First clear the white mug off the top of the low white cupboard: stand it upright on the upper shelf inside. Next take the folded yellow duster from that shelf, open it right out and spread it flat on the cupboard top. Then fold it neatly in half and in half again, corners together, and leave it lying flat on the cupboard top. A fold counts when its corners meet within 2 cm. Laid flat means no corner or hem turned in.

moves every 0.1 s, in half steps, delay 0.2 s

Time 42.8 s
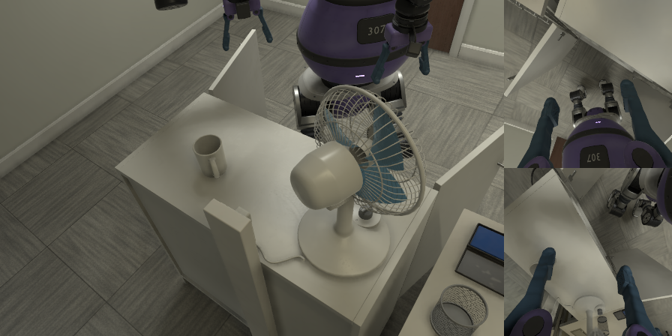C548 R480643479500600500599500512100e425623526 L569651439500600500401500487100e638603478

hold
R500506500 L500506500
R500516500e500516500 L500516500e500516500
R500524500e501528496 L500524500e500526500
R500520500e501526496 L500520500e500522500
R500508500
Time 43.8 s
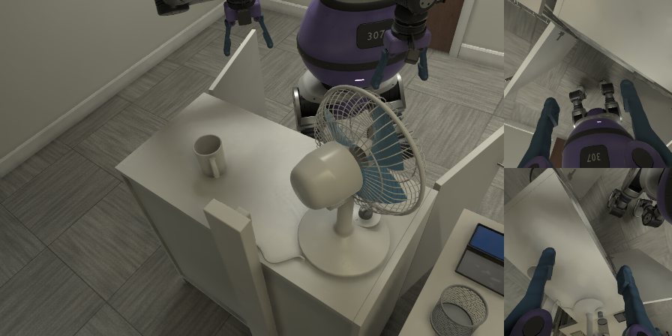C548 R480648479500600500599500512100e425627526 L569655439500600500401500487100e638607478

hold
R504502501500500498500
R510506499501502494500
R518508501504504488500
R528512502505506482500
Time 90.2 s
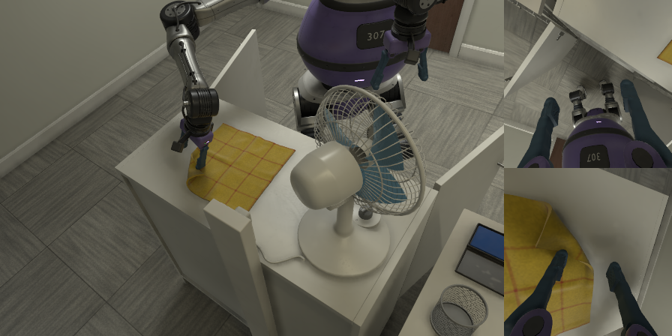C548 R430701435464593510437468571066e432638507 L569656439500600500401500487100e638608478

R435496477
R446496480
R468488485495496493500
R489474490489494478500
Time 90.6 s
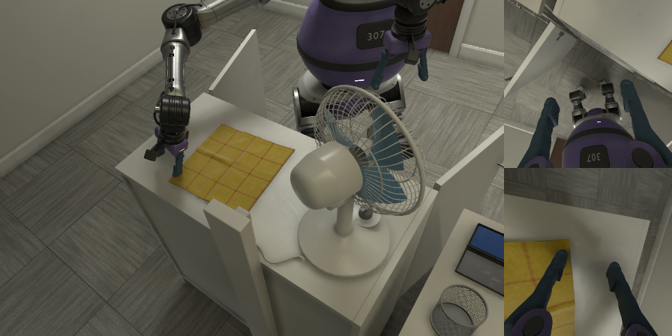C548 R413700429464593510437468571066e434639503 L569656439500600500401500487100e638608478

R508460497482490467503
R527452498479488465500
R547450499481488475510
R573454500485490492500
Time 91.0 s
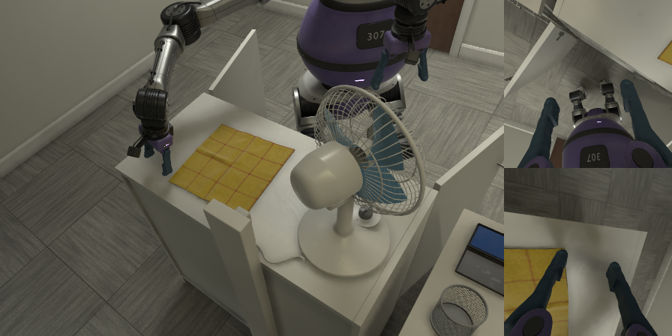C548 R411695427478598501430483569066e432637506 L569656438500600500401500487100e638608478

R589458503488490502507
R592460503489492507500
R593460501489492507508
R593460501489492507500
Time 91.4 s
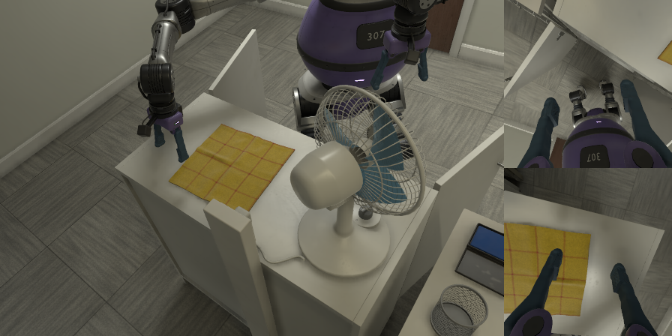C548 R428683428487598486423499563083e428633515 L569656439500600500401500487100e638608478

R591460503489492507506e501492494
R587462502489492505500e504492486
R575468501491492505503
R555476500493494503500
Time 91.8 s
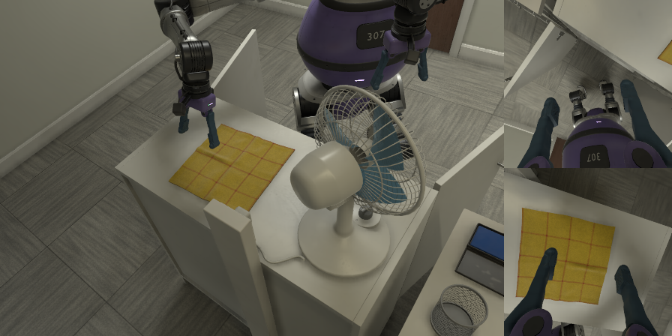C548 R446675428483596477419499559097e428632515 L569656439500600500401500487100e638608478

R532484501
R514496502500498500500
hold
R500500500500500500500
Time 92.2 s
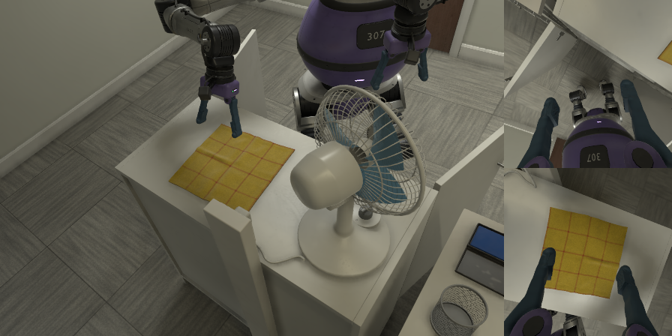C548 R459669428481594471417500556100e430632512 L569656439500600500401500487100e638608478

hold
R509510493502500498493
R527532484509500495500
R544552472515498492481
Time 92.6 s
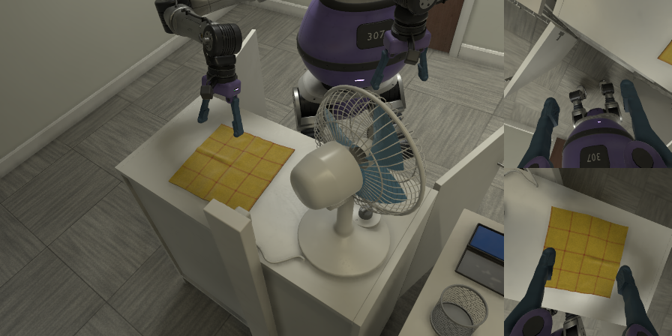C548 R460670428482594472417500555100e430632511 L569656439500600500401500487100e638608478

R557564466518498488500
R562570462518498486488
R564572461520498487500
R564570461520498487489
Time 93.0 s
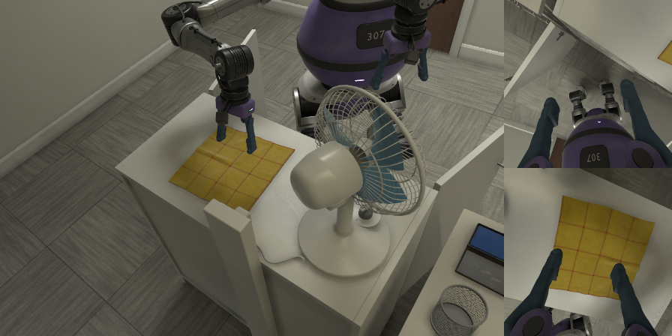C548 R471683420490598485416500554070e437638498 L569656439500600500401500487100e638608478

R560568464518498488500
R546558472513500492497
R529548484507500495500e528514476
R513540494503500496500
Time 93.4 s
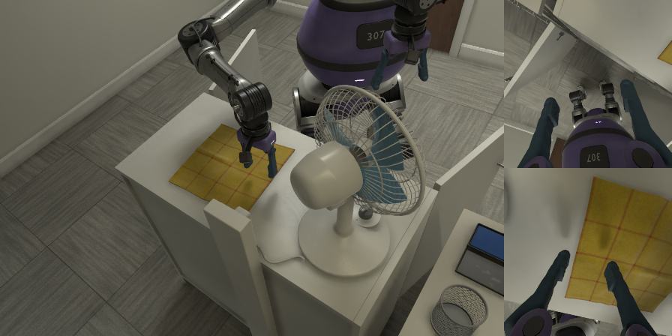C548 R483697413498600498416499554057e446643487 L569656438500600500401500487100e638608478

R505536497
R498528500498500500488
R493512505
R491508507500498500488
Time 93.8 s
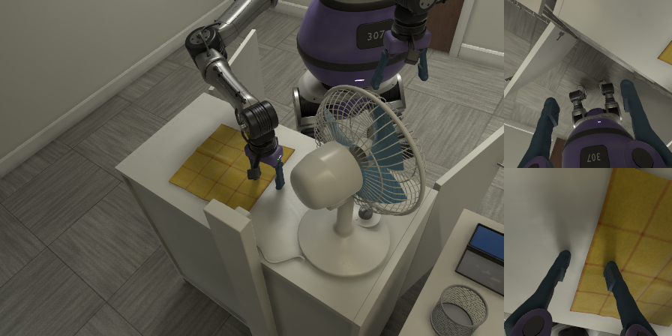C548 R486705411500600500416500554052e451646483 L569656439500600500401500487100e638608478

R489506508
R489506508500500498488
R487506508
R489504507500500500490
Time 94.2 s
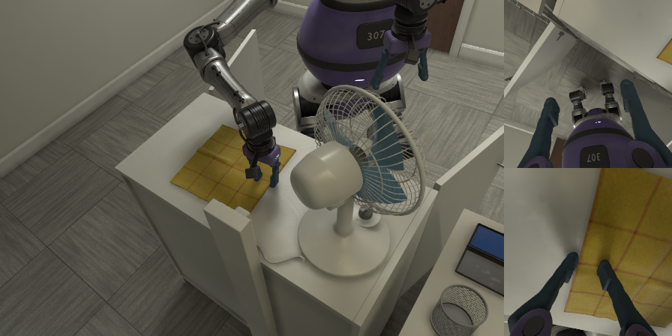C548 R484706413500600500415500553029e450647485 L569656439500600500401500487100e638608478

R487504508500500500490
R489502508500500500493
R487502508500500500494
R491502505
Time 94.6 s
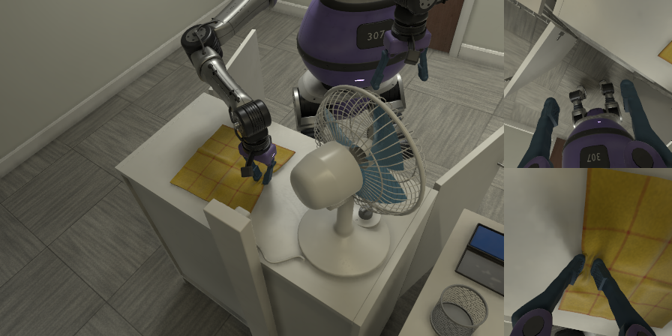C548 R481706414500600500415500553008e448646487 L569656439500600500401500487100e638608478

hold
R498502502
hold
hold
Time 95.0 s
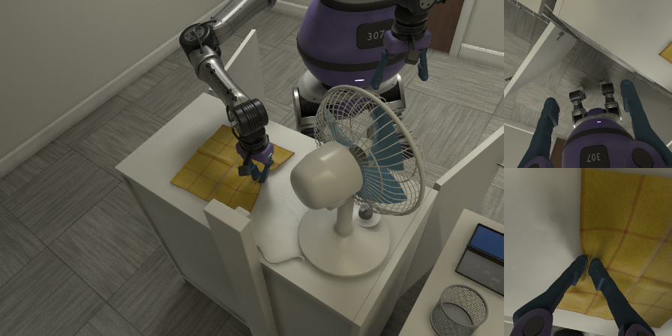C548 R480706415500600500415500553004e446646488 L569656439500600500401500487100e638608478

hold
R491474505
R482446512
R467428520
R453428530
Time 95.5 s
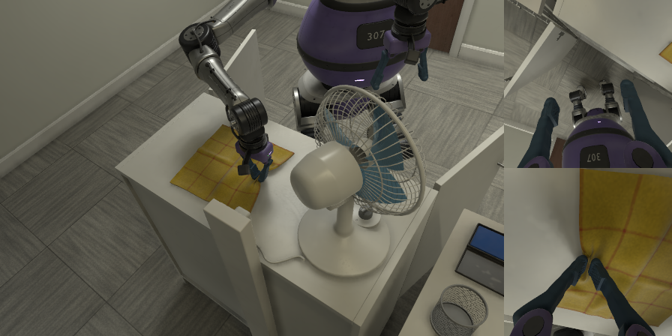C548 R479704416500600500415500553004e446645489 L569656438500600500401500487100e638608478

R438438538
R427456546
R420476549
R418496551
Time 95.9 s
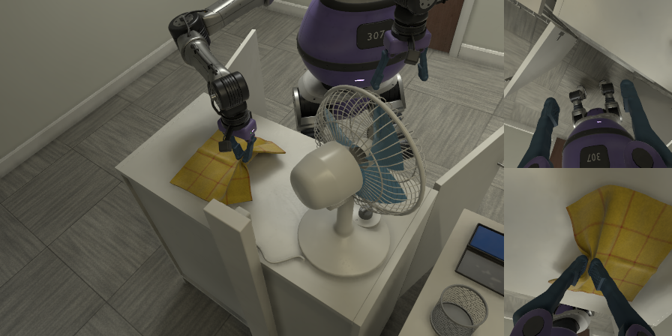C548 R469689422500600499415500553004e439639496 L569656438500600500401500487100e638608478

R420518549
R425536546
R436554539
R449566531
